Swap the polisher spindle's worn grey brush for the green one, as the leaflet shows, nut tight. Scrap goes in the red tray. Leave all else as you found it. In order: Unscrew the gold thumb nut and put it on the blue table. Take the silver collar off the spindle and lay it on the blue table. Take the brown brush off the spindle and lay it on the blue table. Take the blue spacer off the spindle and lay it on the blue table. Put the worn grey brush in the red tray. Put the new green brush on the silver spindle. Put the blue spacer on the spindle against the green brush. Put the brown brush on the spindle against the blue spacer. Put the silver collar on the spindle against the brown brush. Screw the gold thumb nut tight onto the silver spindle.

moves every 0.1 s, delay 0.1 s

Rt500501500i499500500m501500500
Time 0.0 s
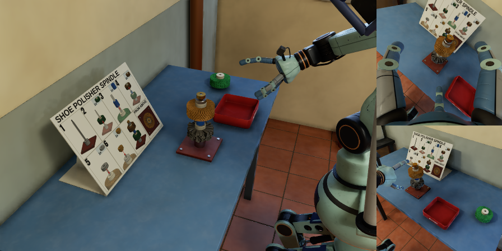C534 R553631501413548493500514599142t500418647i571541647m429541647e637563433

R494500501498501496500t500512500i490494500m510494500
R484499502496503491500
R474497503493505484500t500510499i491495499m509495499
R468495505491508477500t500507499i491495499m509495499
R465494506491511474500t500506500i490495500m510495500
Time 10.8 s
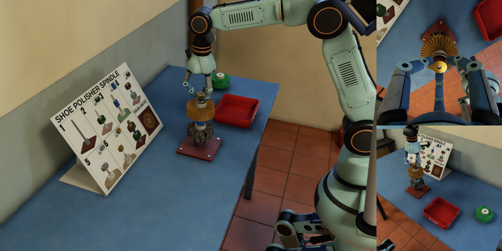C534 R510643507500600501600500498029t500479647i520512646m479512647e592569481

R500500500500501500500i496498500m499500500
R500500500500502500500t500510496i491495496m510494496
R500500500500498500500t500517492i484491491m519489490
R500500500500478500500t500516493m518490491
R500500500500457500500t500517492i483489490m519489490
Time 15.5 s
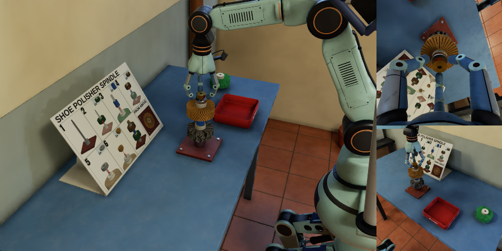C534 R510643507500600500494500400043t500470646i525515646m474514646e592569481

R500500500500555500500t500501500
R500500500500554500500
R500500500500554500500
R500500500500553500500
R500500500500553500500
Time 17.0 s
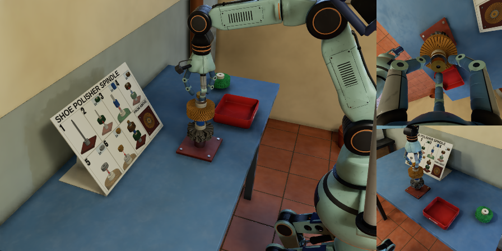C534 R510643507500600500506500600042t500471646i525514646m475514646e592569481

R500500500500553500500
R500499500500554500500
R500500500500554500500
R500500500500553500500
R500500500500555500500
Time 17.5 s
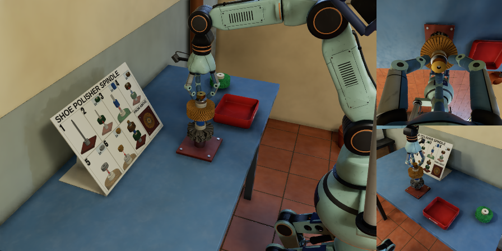C534 R510643507499600500588500548042t500471646i525514646m475514646e592569481

R500500500500542500500t500505500i496498500m504498500
R500500500500520500500
R500500500500507500500t500505500i496498500m504498500
R500500500500502500500t500505500i496498500m504498500
R500500500500501500500t500505500i496498500m504498500
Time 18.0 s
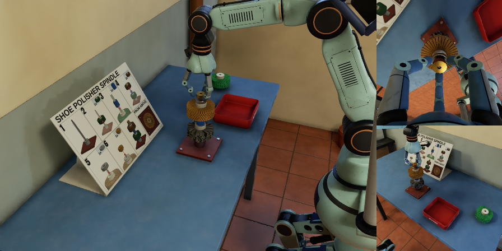C534 R510643507500600501600500499032t500477646i521512646m478512646e592569481

R500500500500501500500t500505500i496498500m500501500
R500500500500501500500t500499500i496498500m499501500
R500501500500502500500t500504498i496497498m505497498
R500501500500489500500t500512495i487492493m516491493
R500500499500466500500t500517492i482489489m520488489
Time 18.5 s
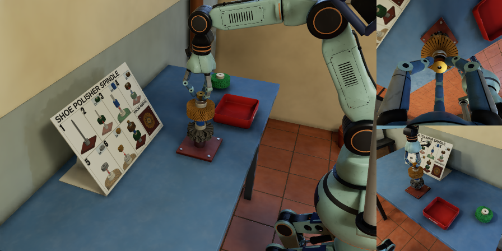C534 R510643507500600501600500499027t500479646i517510646m480512646e592569481

R500500499500451500500m519490490
R501500500500446500500t500516492i482488489m520490490
R501499500500446500500t500518491i479487487m522489488
R501499501500446500500t500520490i477485485m525488486
R501499501500446500500t500521489i476485484m526487485
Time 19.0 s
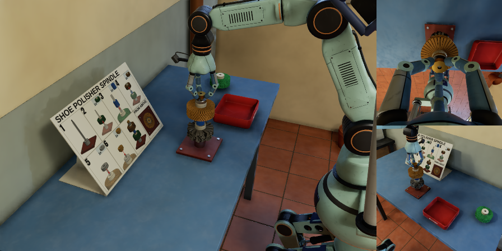C534 R510643506499600500561500579024t500481646i517510646m481510646e592569481

R500499501501445500500
R500499501501446500500i476485484
R500499502500446500500
R500499502500445500500
R499499502500445500500
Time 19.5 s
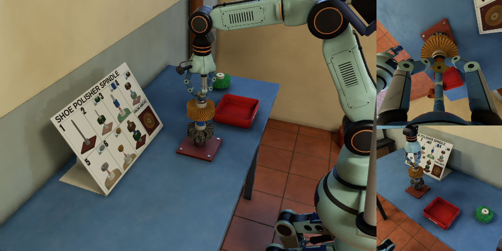C534 R510643506499600500463500593024t500481646i517510646m481510646e592569481

R499499502500446500500
R499499502501446500500i476485484m525489485
R499499501501445500500
R499499501500445500500
R498499501500445500500
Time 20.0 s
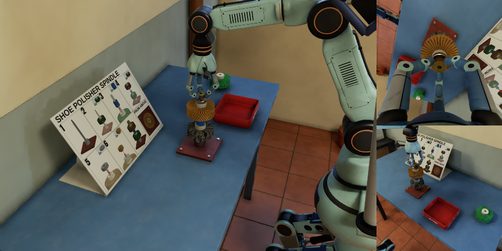C534 R510643506500600500401500517024t500481646i517510646m482510646e592569481

R498499501500445501500
R498499501500445501500
R498499501500446500500
R499499500501446500500
R499499500501446501500
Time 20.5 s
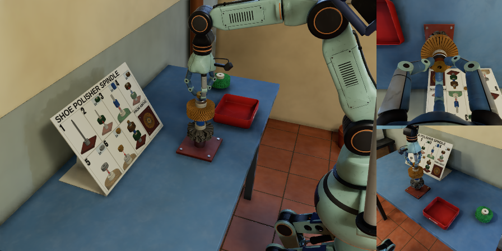C534 R510643507501600500435500424024t500481646i518510646m482510646e592569481

R499499500500445500500
R499499500500446500500
R499499500500445500500
R500499500500446500500
R500499500500446500500i475484483m525489486
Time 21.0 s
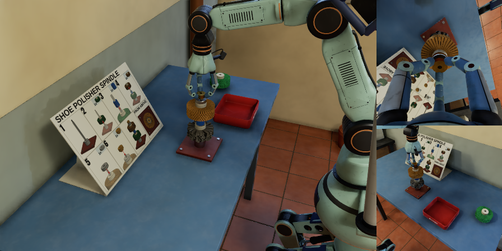C534 R510643507500600500531500405024t500481646i518510646m482510646e592569481

R500499500500445500500
R500499500500458500500
R500499500500479500500
R501499500t500518491i478485486m522490488
Rt500514494i483488490m518493492
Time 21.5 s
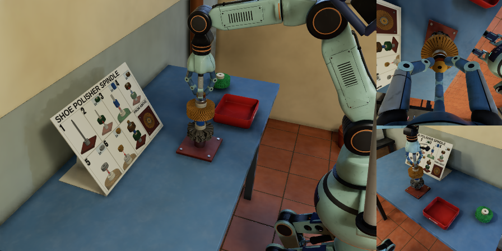C534 R510643507500600500585500447024t500481646i518510646m482511646e592569481

hold
Rt500508497i491494495m509496496
R500499500500501500500t500501500i499500500m501500500
R500499500500513500500t500498500i502501500m499501500
R500500500500534500500t500496500i503502500m497502500
R500500500500549500500t500493499i505504499m494503499
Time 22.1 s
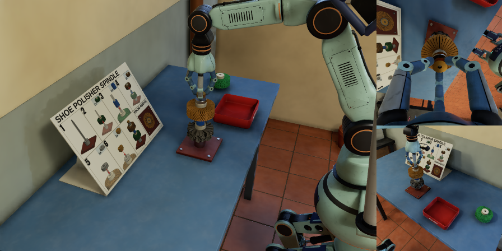C534 R510642507500600500576500435029t500478647i520510646m480512647e592569481

R500500500500553500500t500493500i505504500m494503500
R500500500500554500500m497501500
R500501500500554500500
R500500500500555500500
R500500500500554500500
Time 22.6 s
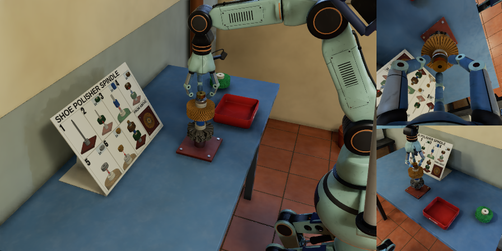C534 R510643507500600500486500401042t500471647i525514646m475514646e592569481

R500500500500554500500
R500500500500554500500
R500500500500554500500
R500500500500553500500
R500500500500554501500
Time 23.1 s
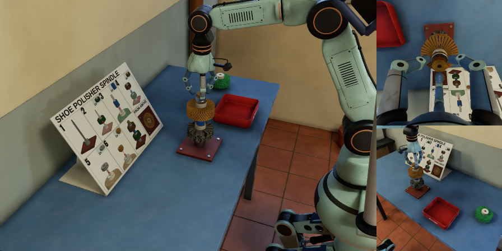C534 R510642507500600500408500461042t500471647i525515646m475514646e592569481

R500500500500553501500
R500500500499554500500
R500500500499554500500
R500500500500554500500
R500500500500553500500
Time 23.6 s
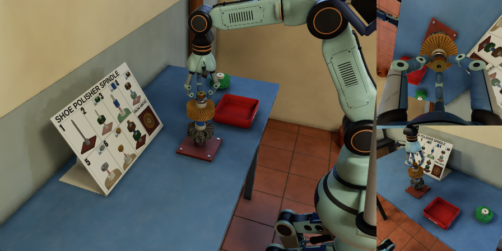C534 R510642507500600500419500558042t500471647i525515646m475514646e592569481

R500500500500553500500
R500500500500554500500
R500500500500554500500
R500500500500555501500
R500500500500554501500
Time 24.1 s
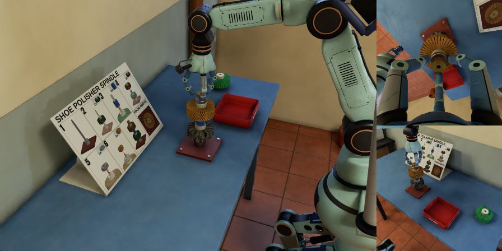C534 R510643507500600500507500600042t500471647i525515646m475514646e592569481

R500500500500553500500
R500500500500554500500
R500500500500553500500
R500500500500554500500
R500500500500554500500
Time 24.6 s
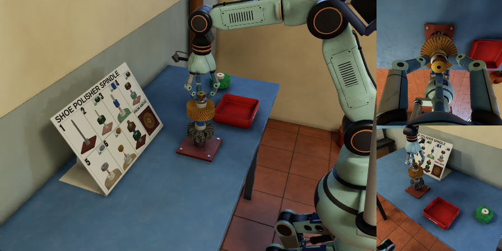C534 R510642507500600501588500547042t500471647i525515646m475514646e592569481

R500500500500542500500t500505500i496498500m503498500
R501500500500521500500
R501500500500507500500t500505500i496498500m504498500
Rt500505500i496498500m504498500
R500500500500501500500t500505500i496498500
